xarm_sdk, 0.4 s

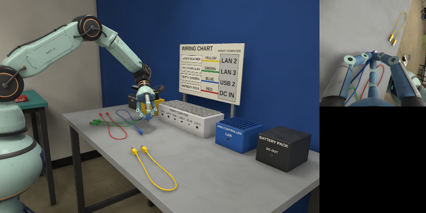R 509 -95 83, -28 -65 -71, -94 2 35, 5, tips 0 -11 147, 6 3 145, -11 8 147. Base. Camera -39 -974 381, 55 80 -24, 82 -57 0
arm.set_servo_cartesian([508.9, -94.9, 82.7, 153.4, -37.9, -73.9])
arm.set_gripper_position(30)
arm.move_thumb(0.0, -11.2, 147.1)
arm.move_index(5.7, 3.5, 144.8)
arm.move_middle(-11.4, 7.7, 146.7)
base.move(0.0, 0.0, 0.0)

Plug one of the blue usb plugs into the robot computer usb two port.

arm.set_servo_cartesian([508.8, -95.0, 82.5, 153.4, -37.9, -74.0])
arm.set_gripper_position(0)
arm.move_thumb(0.0, -3.6, 143.6)
arm.move_index(6.7, 3.5, 145.8)
arm.move_middle(-5.4, -1.7, 142.2)
base.move(-0.2, 0.1, 0.0)
